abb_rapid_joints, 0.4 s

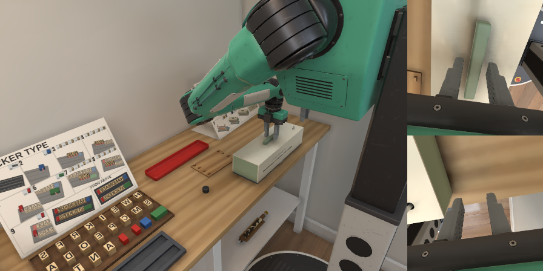R joints -31 32 15 124 35 -94 7, 284 -437 117, 1 0 -100, -1 -100 0, 30. L joints 51 -8 -100 88 52 -86 11, 318 -194 116, -1 0 -100, -100 -1 1, 31. Torso joints 851. Base. Camera -172 723 694, 61 -63 -49, -74 -67 -5
T_ROB_R: MoveAbsJ [-31.5,32.3,14.5,123.7,34.7,-93.7,7.3], vmax, fine, tool0;
T_ROB_R: g_MoveTo 30.1;
T_ROB_L: MoveAbsJ [50.9,-8.2,-99.7,88.3,51.6,-86.4,11.5], vmax, fine, tool0;
T_ROB_L: g_MoveTo 30.7;
Set_torso [851.3];
Set_base [0.0,0.0,0.0];

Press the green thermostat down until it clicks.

T_ROB_R: MoveAbsJ [-27.5,30.4,7.2,130.5,30.5,-101.0,14.5], vmax, fine, tool0;
T_ROB_L: MoveAbsJ [52.7,1.0,-98.7,100.4,52.0,-88.8,13.1], vmax, fine, tool0;
T_ROB_L: g_MoveTo 49.7;
Set_base [0.0,-0.1,0.0];
